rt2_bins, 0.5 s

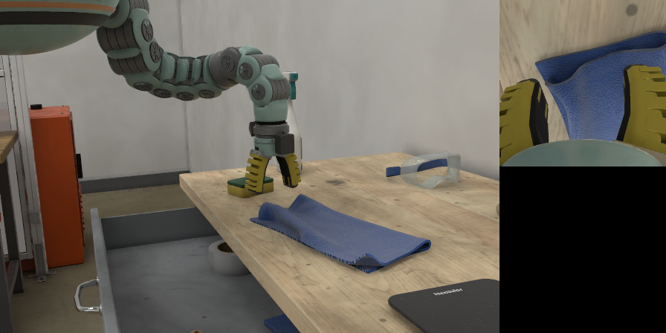R 352 -261 968, 0 -1 -100, 84 -54 0, 59. Camera -608 -718 1233, 86 46 -21, 46 -89 -3

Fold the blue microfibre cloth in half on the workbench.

0 114 132 129 128 129 128 86
